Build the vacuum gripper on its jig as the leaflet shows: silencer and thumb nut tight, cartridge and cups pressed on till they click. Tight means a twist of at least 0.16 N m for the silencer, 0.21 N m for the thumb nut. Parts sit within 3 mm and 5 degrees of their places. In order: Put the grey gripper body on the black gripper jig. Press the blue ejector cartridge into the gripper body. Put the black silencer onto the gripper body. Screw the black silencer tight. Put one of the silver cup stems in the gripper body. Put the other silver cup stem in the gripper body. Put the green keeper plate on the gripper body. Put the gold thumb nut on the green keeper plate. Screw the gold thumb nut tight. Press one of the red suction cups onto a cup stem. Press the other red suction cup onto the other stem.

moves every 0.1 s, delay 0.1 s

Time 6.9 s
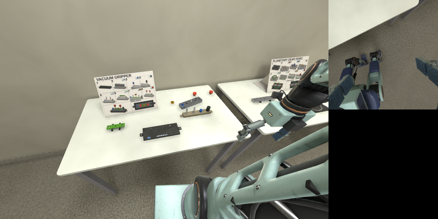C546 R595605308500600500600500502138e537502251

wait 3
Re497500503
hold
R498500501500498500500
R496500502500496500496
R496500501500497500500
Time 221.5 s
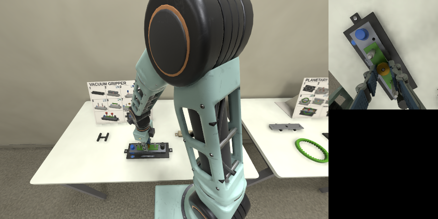C546 R476652326500600500527500596028e509510287

hold
hold
R500498500500502500500
hold
hold
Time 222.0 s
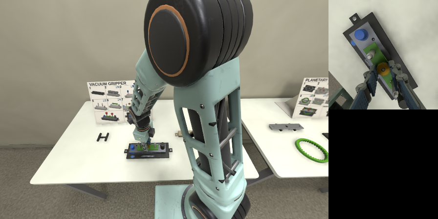C546 R476652326500600500529500596028e508510287

R500498500500502500500
R500498500500503500500
R500498500500504500500
hold
R500498500500502500500
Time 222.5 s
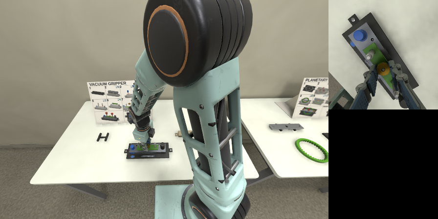C546 R476652326500600500532500595028e508510287

R500498500500502500500
hold
R500498499500502501500
hold
R500498499500502500500
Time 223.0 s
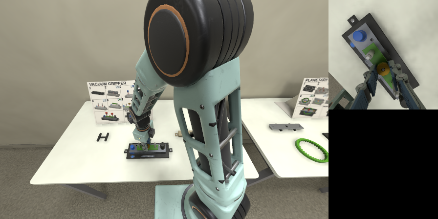C546 R476652326499600500534500594028e508510286

hold
hold
R500498499500502500500
hold
R500498499500502500500
hold
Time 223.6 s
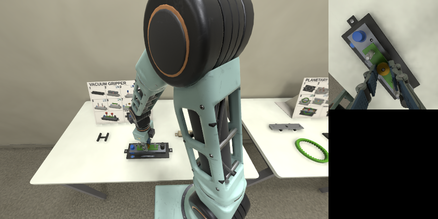C546 R476652326499600500535500594028e508510286

R500498499500502500500
R500500500500500500500
hold
hold
hold
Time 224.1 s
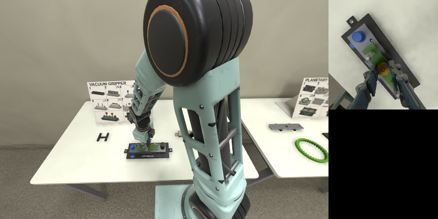C546 R476652326499600500536500593028e508510287

hold
R500500500500500500515
R500500500500500500514
hold
hold
hold
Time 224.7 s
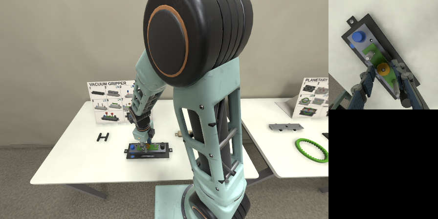C546 R476652326499600500536500593042e508510287

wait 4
R500501500
hold
hold
R500494499500499500500
R501487499500498500500
R501480499500498500500
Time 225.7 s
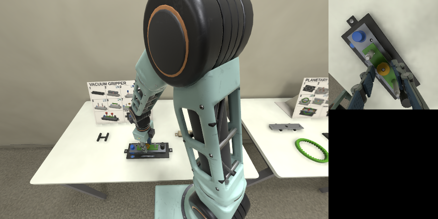C546 R476651326499600500535500594042e509510286

R501474501500497500503
R504470505500496500500
R510470510500496500500
R519481517
R526493524500498499500
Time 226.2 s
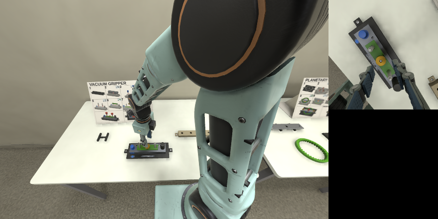C546 R478637328499600500529500596045e517506278

R530500528
R531501529500499500500
R531502528500499500503
R529502527500499499500
R529503527500498499500
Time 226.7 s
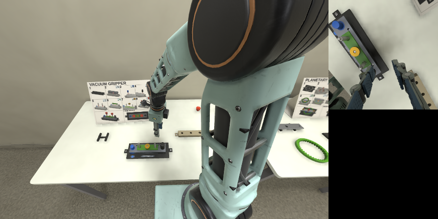C546 R494635342499600500527501596046e520506283

R529504528
R529503528501499500500
R530501528501499500500
R530501527
R529501528501499500503
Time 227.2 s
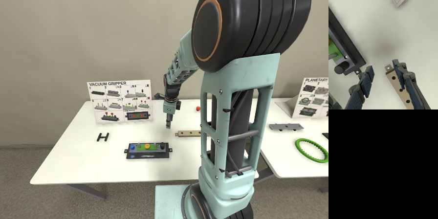C546 R510637357499600500524501597048e523509292

R529502528
R529501528500499499503
R529501528500498499500
R529501528
R529501528501499500500e507511518
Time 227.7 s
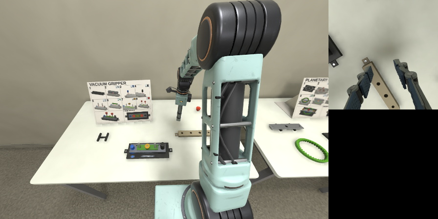C546 R526637373499600499522501598053e527515303

R530501528501499500500e507512519
R530501528501499500500
R531501528501499500503
R532502528500498500500
R530503528
